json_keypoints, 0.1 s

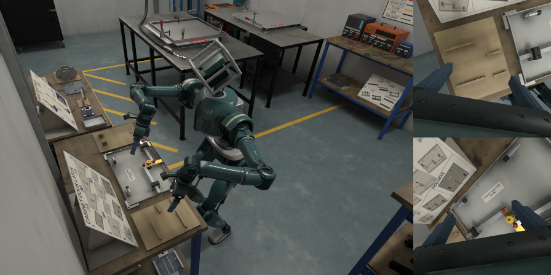R 499 -8 170, 43 11 -89, -47 -82 -33, 110. L 480 337 138, 32 -21 -92, -53 -85 1, 110. Base. Camera 813 1014 1055, -46 -64 -62, -83 55 5
{"right": {"points": [446.7, -21.9, 277.0, 529.4, 44.6, 191.3, 468.2, -61.5, 148.2]}, "left": {"points": [441.3, 362.3, 248.8, 445.8, 282.3, 138.4, 514.6, 392.2, 137.7]}, "base": [0.0, 0.0, 0.000]}

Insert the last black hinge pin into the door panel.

{"right": {"points": [436.0, -25.5, 291.7, 513.4, 37.7, 198.8, 463.3, -78.2, 168.9]}, "left": {"points": [441.3, 362.1, 248.9, 445.8, 282.2, 138.4, 514.6, 392.0, 137.8]}, "base": [-0.2, 0.0, 0.000]}
